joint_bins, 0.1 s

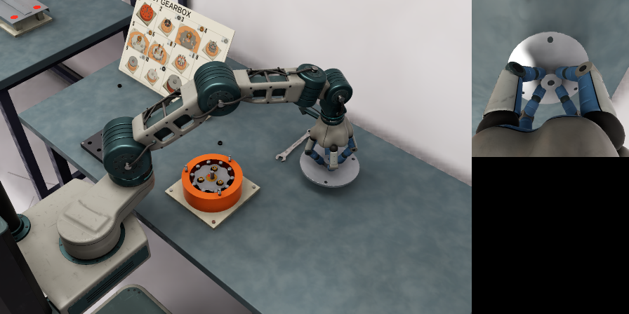R joints -11 47 49 57 -3 68 15, 662 -278 940, 10 -5 -99, 67 -74 10, 32, tips 0 -25 156, 26 0 157, 0 27 157, -25 0 157. Torso joints 589. Base. Camera -242 -740 1966, 52 46 -72, 67 -74 0

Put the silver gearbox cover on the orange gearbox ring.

118 140 116 145 128 125 119 28 128 128 128 128 128 128 128 128 128 128 128 128 128 128 128 128
